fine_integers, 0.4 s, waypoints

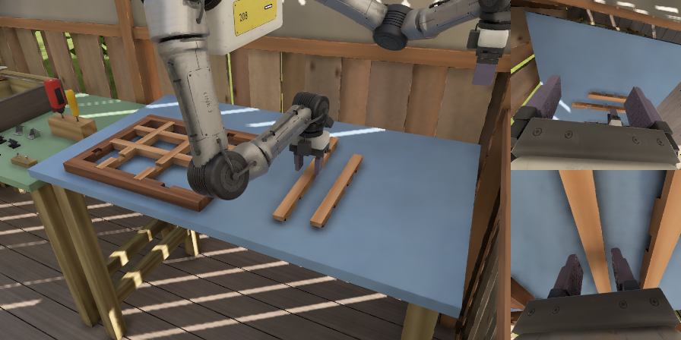R 217 22 896, 0 0 -100, 100 2 0, 44. L 583 188 1147, 0 0 -100, 0 -100 0, 94. Camera 559 -871 1465, -42 74 -52, 88 47 -5
21723,2248,89620,21960,22450,-67,4419,58322,18796,114696,-31414,-1,-2,9400

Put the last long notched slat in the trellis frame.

21658,2321,87161,21954,22459,-29,419,58312,18800,114691,-31416,-1,1,9400
